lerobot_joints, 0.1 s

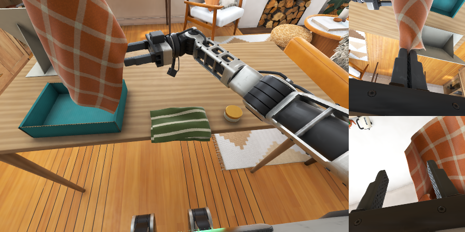R joints 62 5 -49 45 -46 78 -87, 525 89 226, -27 96 0, -96 -27 0, 60. L joints 144 18 -93 53 110 -114 -141, 455 151 586, 38 2 -93, -3 100 1, 2. Torso joints 379. Base. Head -6 53. Camera 114 -7 464, 60 -6 -79, -10 -100 0
{"right_j1.pos": 62.2, "right_j2.pos": 5.1, "right_j3.pos": -49.3, "right_j4.pos": 44.5, "right_j5.pos": -46.1, "right_j6.pos": 77.6, "right_j7.pos": -87.2, "right_grip.pos": 54, "left_j1.pos": 144.1, "left_j2.pos": 17.9, "left_j3.pos": -93.4, "left_j4.pos": 52.6, "left_j5.pos": 110.4, "left_j6.pos": -113.9, "left_j7.pos": -140.7, "left_grip.pos": 2, "t1.pos": 378.8, "forward.pos": 0.0, "left.pos": 0.0, "turn_left.pos": 0.0, "pan.pos": -5.7, "tilt.pos": 52.6}

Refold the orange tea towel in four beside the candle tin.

{"right_j1.pos": 63.1, "right_j2.pos": 2.3, "right_j3.pos": -50.1, "right_j4.pos": 42.7, "right_j5.pos": -46.7, "right_j6.pos": 77.2, "right_j7.pos": -87.2, "right_grip.pos": 57, "left_j1.pos": 144.1, "left_j2.pos": 17.9, "left_j3.pos": -93.3, "left_j4.pos": 52.6, "left_j5.pos": 110.4, "left_j6.pos": -113.9, "left_j7.pos": -140.7, "left_grip.pos": 0, "t1.pos": 378.8, "forward.pos": 0.0, "left.pos": 0.0, "turn_left.pos": 0.0, "pan.pos": -5.7, "tilt.pos": 52.6}
